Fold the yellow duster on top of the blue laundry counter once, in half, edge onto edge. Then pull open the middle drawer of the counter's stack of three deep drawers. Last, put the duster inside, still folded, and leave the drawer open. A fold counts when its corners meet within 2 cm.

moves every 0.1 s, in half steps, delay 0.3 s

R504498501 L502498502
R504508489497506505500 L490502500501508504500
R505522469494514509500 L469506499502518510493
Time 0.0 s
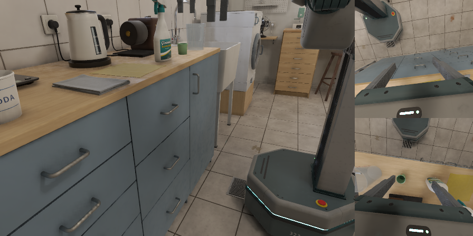C524 R510495546500600500456500410128e583440589 L532504451500600500456500410128e577431379

R504540442489524516500 L443514498503534518500
R506556420484534523500 L418520496506546523495
R503568404479542528500 L402528495505556530500
R502574396475546529500 L395534493504562534495
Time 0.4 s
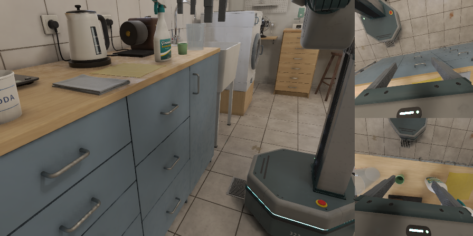C524 R511497543497600498452497412128e584440590 L529504451497600501451499413121e577432378

R497576393471546530500 L395540491502566536500
R493576394467546530500 L396544488499566539496
R487578395465546531500 L400550486497566541500
R481578396463546529500e483524475 L403556483494564544496
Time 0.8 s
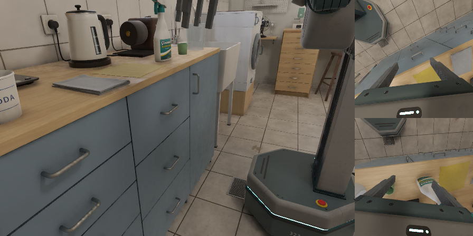C524 R510507530483598491437482424128e584442594 L515509450485599506430494429111e573440376

R476580399460546527500 L409564480490564545500
R469580398456544526500 L413570477488564547500
R466580400454542525500 L418576476485564550500
R460578404452540525500 L424580475483562550500e519722480
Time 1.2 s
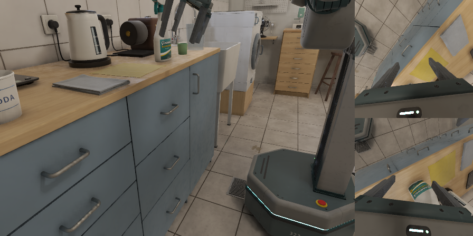C524 R507522510460590480424456452128e582446593 L496518447466593515411473464103e572455370

R457576408451538523500 L432586472479558551500e531720492
R454572413451536521500 L439586468478552549497e541688503
R458562426455530518500 L452578468478544545500
R463548444462524517500 L465562474482534536500
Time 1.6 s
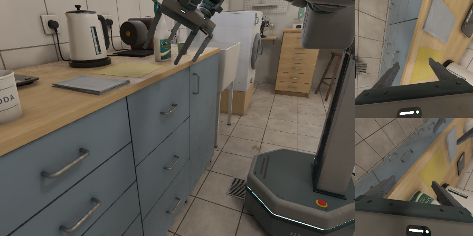C524 R501535494443577471424437485128e578454586 L482531443450583524415448500103e573484366

R477530463476516512500 L478540482487522527500
R487514482487510508500 L490520492
L498506498497504507500
hold
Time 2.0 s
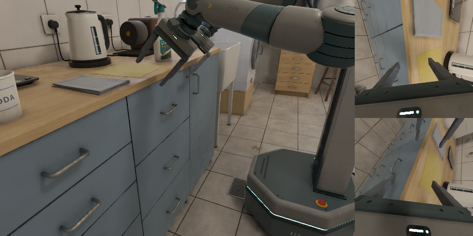C524 R494546482431563465430430514128e573476581 L474544438438573529432432526100e580510366

hold
hold
L502496500
hold
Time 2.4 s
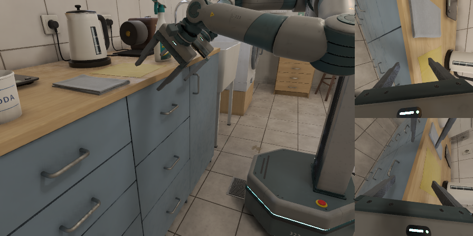C524 R493547480428560464432429518128e573482580 L473546438436571530436429530100e582514366

hold
R505496503
hold
hold
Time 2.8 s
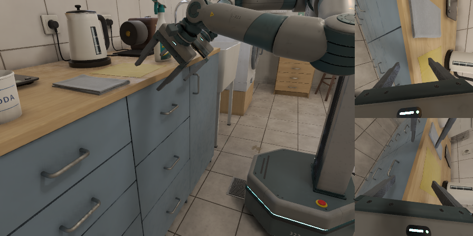C524 R493547480428560465432429518128e573483580 L473546437436571530436429530100e582514366

hold
R502500500 L502500502500500500497
R496512503 L497510505
R489526506500500500496 L491522508500500500495
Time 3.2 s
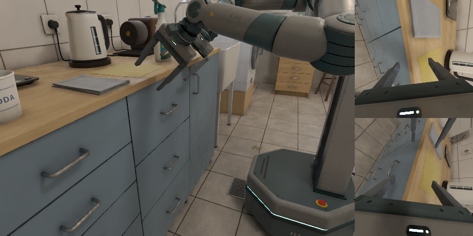C524 R493547481428560465432429518128e573482580 L473546438436571530436429530100e582514366

R483536509 L486534511
R482540511500500500494 L484538511
R483536509 L486534511
R487530508 L489526508
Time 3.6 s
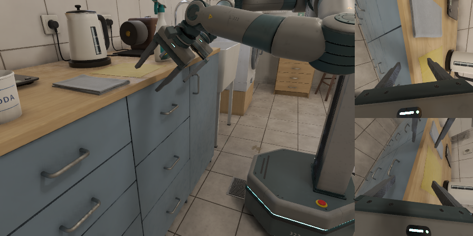C524 R492548481428560465432429518128e573484580 L472547438436571530436429530093e581514366

L495516505
R498508502
L502502502500500500497
hold
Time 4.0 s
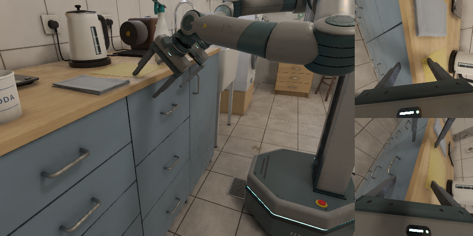C524 R488555482428560465432429518122e573489579 L469554440436571530436429530093e579514367

hold
hold
L504502501
hold
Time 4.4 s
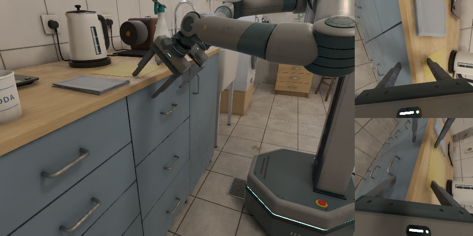C524 R488556482428559465433428518122e573490579 L468554440435570530436429530091e579515368

hold
R517502495 L513502496
R532502488e499498494 L525502489
R549502479e499500492 L536502483
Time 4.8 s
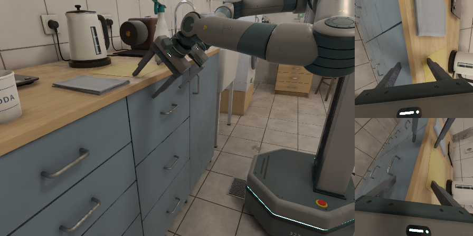C524 R488556482428559465433428518122e573490579 L468554440435570530437429529091e579515368

R557502476e499498492 L543502482
R560502473 L543502480
R558502473 L543502482
R557502476 L540502483
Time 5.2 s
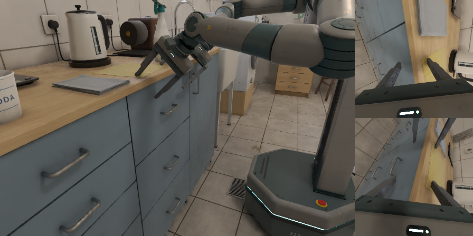C524 R493556481427559465433428518122e573490579 L472554438435570530437429529091e581516367

R549500479 L536500485
R522482488 L517488493
R494464499 L498472502
R467442508e497452496 L479456510
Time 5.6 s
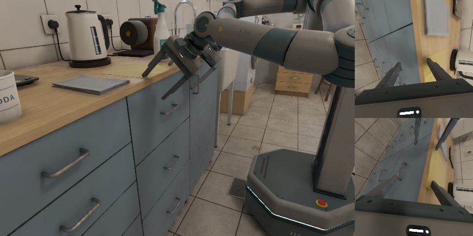C524 R501556476427559465433428518122e573491579 L478554435435570530437428529091e588520365

R460436513500500498460e498446498 L474446515500500500465
R465442510498500500460e497456496 L478454514
R477458506498500500460 L488466510
R489476504 L493480505
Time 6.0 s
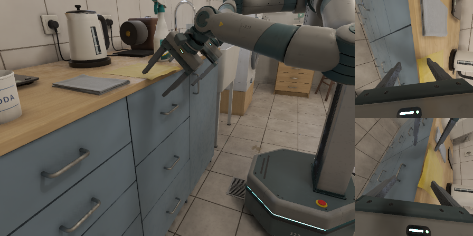C524 R500550476428560465432429518122e573488578 L477550435436571530436429530090e588518365

hold
hold
R502496502500500500460 L502496500500500500460
R502496502500500500460 L504496499500500500460
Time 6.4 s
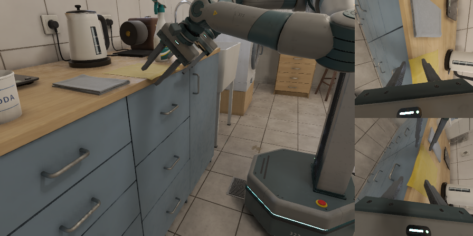C524 R496544477428560464432429519073e573481578 L475545437436571530436429530055e584512365

R502498502500500500460 L504496499500500500460
R502498500500500500467
hold
hold
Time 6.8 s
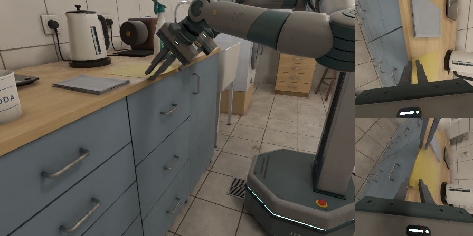C524 R496543477428560464432429519033e573481578 L474545437436571530436429529003e583512365

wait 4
L505496503
L505494503
hold
hold
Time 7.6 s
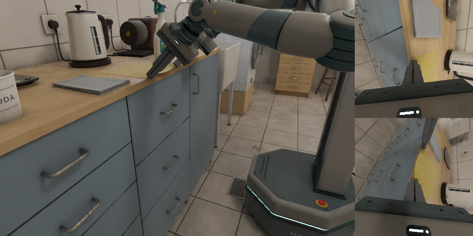C524 R496544477428560464431430519002e573481578 L475545437436571530436429529002e583512365

hold
R522486498500500502500 L525484493498500500500
R541474493502502502500 L547470490498500498500
R561460487503502504500 L568458484497500496500
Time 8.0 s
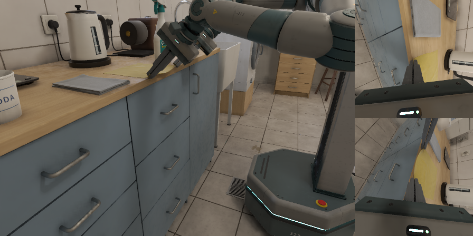C524 R496544477428560464431430519002e573481578 L475545437436571530436429529002e583512365

R570454483503504504500 L576450482
R570454483e500468488 L576450482497500494500
R563454487503506504500e501462482 L567450486497500492500
R534456498505508505500e501466482 L538454497494502487500
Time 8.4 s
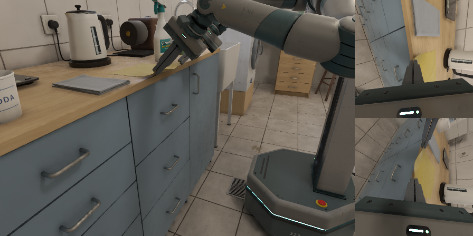C524 R502540475428560465433429518002e573479579 L482540435436571529435430530002e587515364

R502458510508512509500e502468475 L506456509493502481500
R467460522510516512500 L471456521490502477500
R448462530511518514500 L450460527488500476500
R445464530511518514500 L444462528488498476500
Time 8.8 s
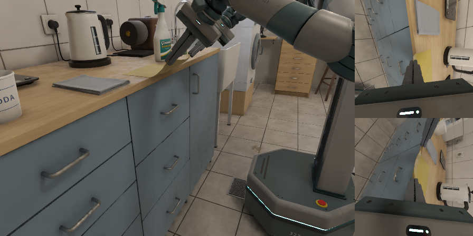C524 R510532474425558469435426519002e573474577 L491532433440575528432433532002e591517363

R452468527508516513500 L452466525490498479500
R471478517 L471476517494500487500
R487488508 L487486508497500494500
hold
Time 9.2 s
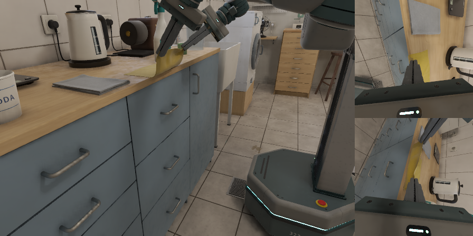C524 R502527478418554480442421521002e573469573 L483527438451584523424446536002e577492364

L502496500
R502496502
hold
hold
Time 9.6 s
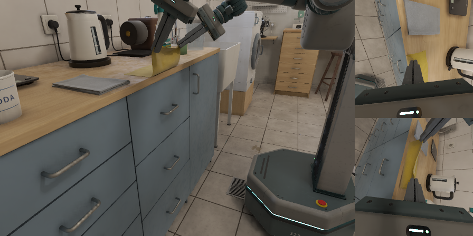C524 R499525479417553483445419521002e573468571 L480525439454586521422450537002e571478367

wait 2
R488512510503504504500 L489514508497500494500
R469526520505508507500 L475530517496500491500
R452540529506510509500 L460544524493500485500
R445544534506512509500 L452550527493500483500
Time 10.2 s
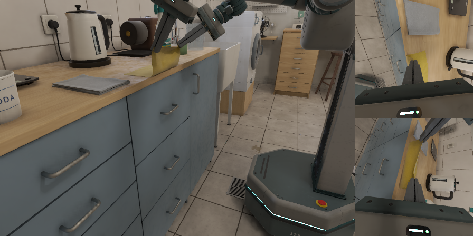C524 R499525479417552483445419521002e573468571 L480524439454586521422450537002e571478367

R445544534508512509500 L450552527491500483500
R447542534508512509500 L452550529491500485500
R450536529506510509500e498532478 L456542526494500489500
R454528529 L458532524497500492500
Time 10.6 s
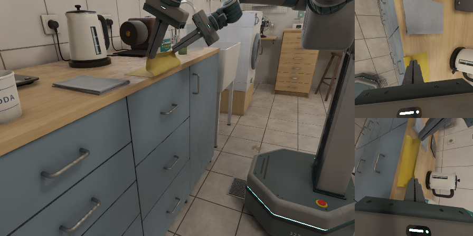C524 R492530483414550489449417522002e573473570 L474531442461590518418457538002e564465373

R458520524503504504500 L459522522
R460516524 L461516519
R463512521 L463512519
R467510520500500500512 L465508519500500500512
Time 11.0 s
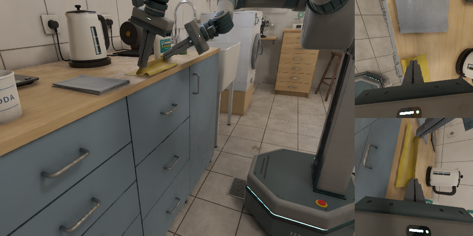C524 R484537488412547495454414521002e572478566 L467538446468594515415465539002e553455386

R478506514 L476504512
hold
R498498502
R500494500500500502510 L502494502500500502510
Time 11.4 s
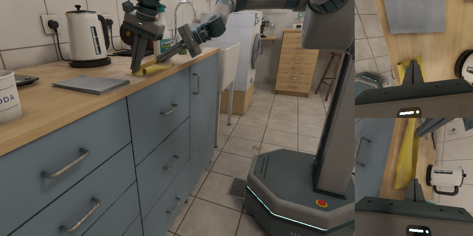C524 R477540491411546497454414521011e572481566 L459542449469594515415466540005e547453393

R493488505 L493488505
R483486509500500500507 L482482511498500500507
R474478515 L474476513
R472474515500500500505 L474472515500500500505
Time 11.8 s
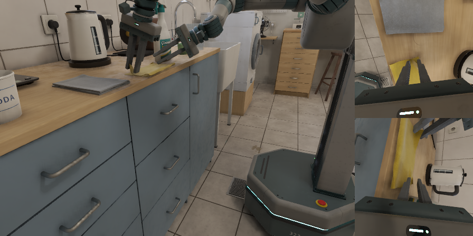C524 R475540492411546497455413521024e572481566 L457542450469594515415466540024e546453394

R482460511 L482462511
R491450506 L491450506
R502442500 L502440502
R506442499 L508442499
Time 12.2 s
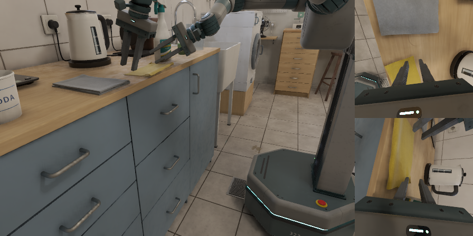C524 R471538494411546497455413521035e572480567 L453539452469594514415466540036e544452398

R508458499 L508456499
R506476501
hold
hold
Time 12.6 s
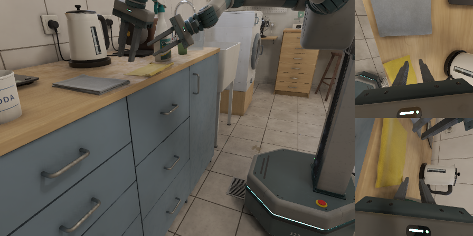C524 R470529494411545497455413521035e572475567 L452531453469594515415465540036e545449398

hold
hold
R523498494497498496514 L527496493
R546500486497496492531e501486508 L554494484
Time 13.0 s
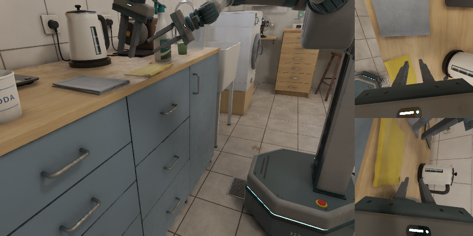C524 R470527494411546497455413521035e572473568 L452529452469594515415466540036e545448398

R567500476496492487500 L588492472e550518430
R578500470495490485516 L614490465500500500503e567532411
R582502469495490485500 L633490458e579554398
R580506471493490485509 L640494456e585576395
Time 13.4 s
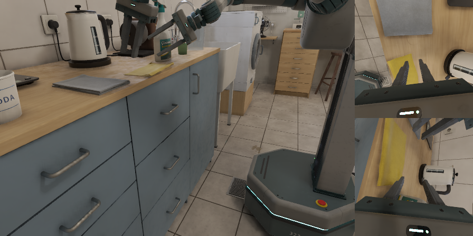C524 R474527493412548495452415521066e573473569 L457528451469594515415466540036e547448395

R575516474493490485500 L637504459e580602404
R565530478493490483500 L630518464
R554548482495490483500 L613538473500500500500
R543560488495490483500 L596560483
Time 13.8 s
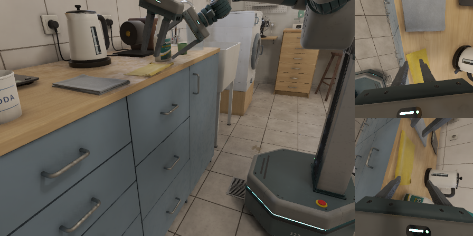C524 R487528488417555488444420521092e573469572 L478527444468594515415465539039e560456379

R535562492496490487500 L576586492500500502500
R528554495496492489500 L561608501500500502500
R518536497 L546626508501500504500e535592490
L537638514501500504500
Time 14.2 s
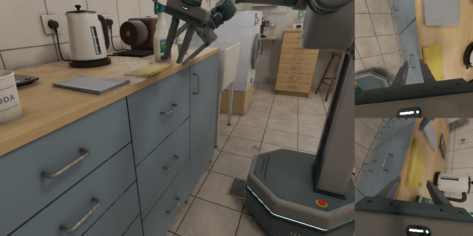C524 R495536485423562482436426520092e573471575 L496534440467593516416464539039e572479366

L531644515501500504500
L528646517503500506500
L526646518503500508500e520554500
L524644520506502511500
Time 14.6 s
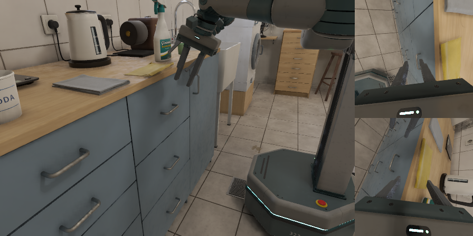C524 R498542484426564479432429519092e573475577 L503555441465592516416462539039e578497364

L520644523509502515500
R504498499 L517644525510502521500
L513644528512500524500
L508642531514500530500
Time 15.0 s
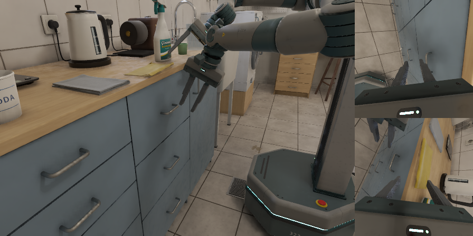C524 R498542484427564479432429519092e573475577 L506580444461591518418457538039e582505364

L504640532516500534500e610664549
L502640532517500536500e621662563
L500640533517500538500
L497638531515500536500
